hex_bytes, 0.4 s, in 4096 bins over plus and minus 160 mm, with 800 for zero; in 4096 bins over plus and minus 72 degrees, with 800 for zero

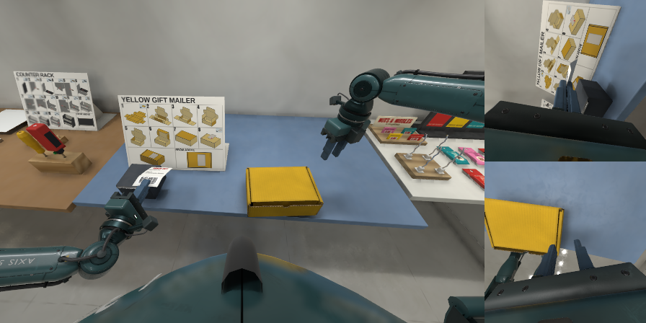R 273 361 396, -5 100 1, 93 4 37, 34. L -287 414 319, 5 7 100, 0 100 -7, 0. Base. Head 0 45. Camera 560, 0 71 71, 100 0 0

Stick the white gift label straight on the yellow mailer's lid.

9C34488F07C07E09B7B0BBE280884B8007EE7FFFFF800800800800800
